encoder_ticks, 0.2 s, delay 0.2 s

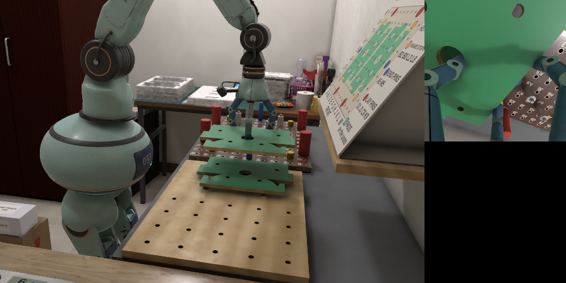R joints 4 19 119 0 38 -94, 419 -28 999, 1 0 -100, 0 100 0, 95, tips 0 -49 149, 48 33 146, -49 33 146. Torso joints 320. Base. Camera 500 -1054 1311, -17 93 -32, 98 19 3
2091,2264,3400,2052,2479,981,95,0,-49,149,48,33,146,-49,33,146,320,0,0,2048

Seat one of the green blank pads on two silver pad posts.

1936,2255,3380,2035,2510,1147,80,0,-15,141,38,9,145,-38,10,145,320,0,0,2048
